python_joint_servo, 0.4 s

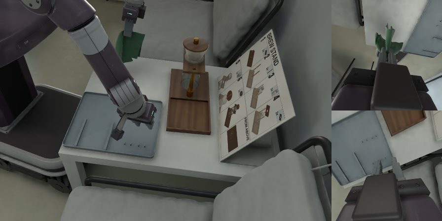R joints 1 49 26 75 47 32 -133, 528 -109 138, 10 39 -92, 99 1 11, 30. L joints 4 38 -5 134 1 23 9, 331 206 217, -17 -2 -98, 24 -97 -3, 8. Torso joints 482. Base. Camera 743 -652 844, -18 65 -74, 94 34 6
right.servo_j([0.014, 0.863, 0.462, 1.307, 0.813, 0.563, -2.323])
right.gripper.move(0.030)
left.servo_j([0.068, 0.666, -0.089, 2.336, 0.011, 0.400, 0.164])
left.gripper.move(0.008)
torso.move(0.482)
base.move(0.000, 0.000, 0.000)

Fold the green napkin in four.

left.servo_j([0.060, 0.677, -0.085, 2.331, -0.004, 0.387, 0.186])
left.gripper.move(0.007)
